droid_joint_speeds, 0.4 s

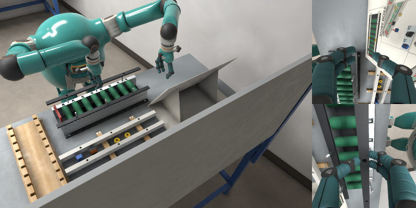R joints 137 47 -78 113 -61 87 94, 354 0 149, -5 0 -100, -100 -2 5, 13, tips 0 -15 144, 12 15 146, -12 15 146. L joints 143 87 -99 100 -65 95 41, 486 307 184, -1 0 -100, 100 0 -1, 35, tips 0 27 145, 12 -25 147, -12 -26 147. Torso joints 387. Base. Camera 1206 -263 984, -53 39 -75, 55 84 5

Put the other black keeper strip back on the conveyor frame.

[-0.01, 0.00, 0.01, 0.21, -0.01, -0.10, 0.18, 1.00, 0.000, 0.000, 0.000, 0.000, 0.000, 0.000, 0.000, 0.000, 0.000, 0.00, 0.00, 0.00, 0.00, 0.00, 0.00, 0.00, 0.72, 0.000, 0.000, 0.000, 0.000, 0.000, 0.000, 0.000, 0.000, 0.000, 0.000, 0.000, 0.000, 0.000]
